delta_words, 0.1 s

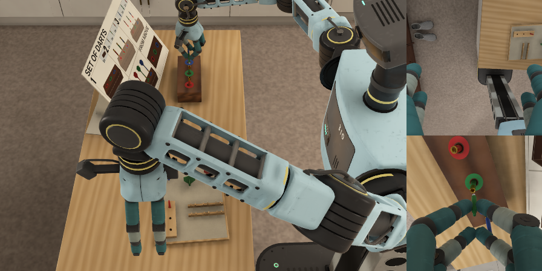R -51 1066 1225, 3 100 8, -93 0 36, 2, tips 19 -9 131, 19 9 132, -19 8 131, -19 -5 131. L -90 669 396, 0 100 0, -3 0 100, 112, tips 19 66 131, 19 -66 131, -19 -66 131, -19 66 131. Base. Camera 1194, -1 78 63, 100 1 0

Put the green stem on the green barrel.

R left 2 down 5 near 5 close 2t500503498i500495498m500497499r500503499 L right 0 tipaway 0 B500500500
